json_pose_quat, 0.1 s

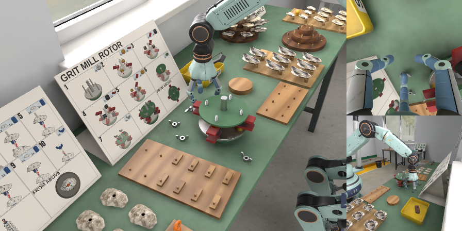R 557 121 780, 0 0 -100, -60 80 0, 53, tips 0 -34 146, 30 17 146, -30 17 147. Base. Camera 200 930 1441, 39 -66 -65, -88 -47 -6
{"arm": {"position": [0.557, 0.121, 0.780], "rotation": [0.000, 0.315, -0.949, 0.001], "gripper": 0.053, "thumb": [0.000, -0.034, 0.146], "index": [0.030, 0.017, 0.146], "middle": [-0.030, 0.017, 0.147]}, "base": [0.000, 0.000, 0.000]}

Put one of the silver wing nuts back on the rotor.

{"arm": {"position": [0.571, 0.144, 0.780], "rotation": [0.001, 0.448, -0.894, 0.000], "gripper": 0.040, "thumb": [0.000, -0.030, 0.146], "index": [0.025, 0.014, 0.146], "middle": [-0.025, 0.014, 0.146]}}
